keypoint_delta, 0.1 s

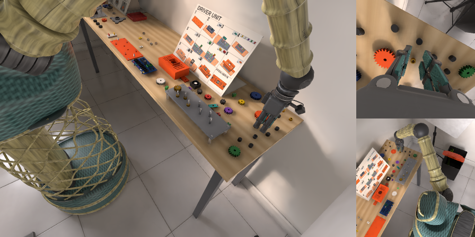R 379 529 452, -1 100 -1, -73 -1 -69, 30. Base. Camera 568, 5 75 66, 100 -7 0

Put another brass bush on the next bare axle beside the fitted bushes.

R499504500501500502501501502 B500500500
